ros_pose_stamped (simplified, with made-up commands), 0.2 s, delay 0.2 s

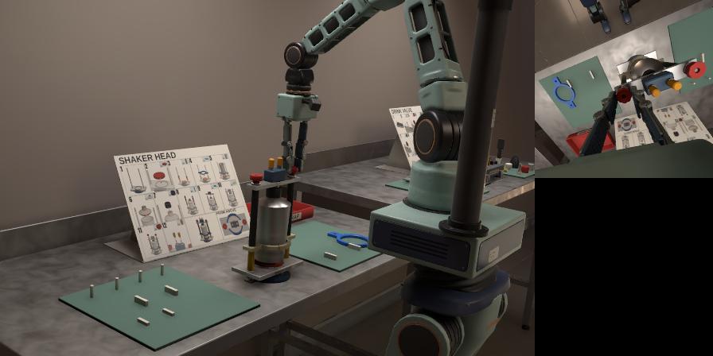R 476 -85 282, 0 0 -100, 11 99 0, 31. Base. Camera -506 1276 619, 60 -77 -22, -78 -63 7
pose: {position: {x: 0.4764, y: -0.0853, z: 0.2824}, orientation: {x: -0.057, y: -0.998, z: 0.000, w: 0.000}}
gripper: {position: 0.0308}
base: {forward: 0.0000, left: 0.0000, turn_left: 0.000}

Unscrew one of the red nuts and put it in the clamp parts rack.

pose: {position: {x: 0.4765, y: -0.0855, z: 0.2815}, orientation: {x: -0.410, y: -0.912, z: 0.000, w: 0.000}}
gripper: {position: 0.0458}
base: {forward: 0.0000, left: -0.0001, turn_left: 0.000}
